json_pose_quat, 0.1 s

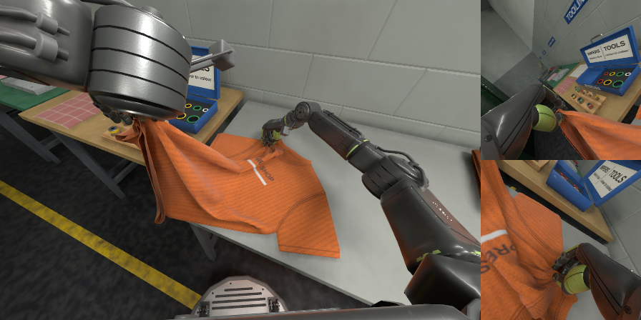R 645 -156 815, 2 2 -100, 67 74 3, 1, tips 20 40 123, 29 55 125, 5 56 125, -13 53 122, -28 54 109. L 394 165 1134, 32 27 -91, -70 -58 -42, 0, tips 12 -47 121, 22 -55 126, 2 -56 126, -12 -49 122, -28 -51 109. Base. Head -3 48. Camera 101 -5 1323, 67 -4 -74, -5 -100 0
{"right": {"position": [0.645, -0.156, 0.815], "rotation": [0.007, 0.360, 0.933, 0.015], "gripper": 0.001, "thumb": [0.020, 0.040, 0.123], "index": [0.029, 0.055, 0.125], "middle": [0.005, 0.056, 0.125], "ring": [-0.013, 0.053, 0.122], "little": [-0.028, 0.054, 0.109]}, "left": {"position": [0.394, 0.165, 1.134], "rotation": [0.195, -0.884, 0.414, -0.092], "gripper": 0.000, "thumb": [0.012, -0.047, 0.121], "index": [0.022, -0.055, 0.126], "middle": [0.002, -0.056, 0.126], "ring": [-0.012, -0.049, 0.122], "little": [-0.028, -0.051, 0.109]}, "base": [0.000, 0.000, 0.000], "head": [-0.053, 0.837]}

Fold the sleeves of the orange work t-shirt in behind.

{"right": {"position": [0.644, -0.156, 0.811], "rotation": [0.006, 0.359, 0.933, 0.012], "gripper": 0.000, "thumb": [0.020, 0.073, 0.105], "index": [0.020, 0.038, 0.117], "middle": [0.005, 0.046, 0.120], "ring": [-0.012, 0.051, 0.121], "little": [-0.028, 0.053, 0.109]}, "left": {"rotation": [0.195, -0.884, 0.414, -0.093], "thumb": [0.020, -0.076, 0.104], "index": [0.019, -0.034, 0.116], "middle": [0.004, -0.044, 0.120], "ring": [-0.012, -0.050, 0.122], "little": [-0.027, -0.051, 0.109]}}
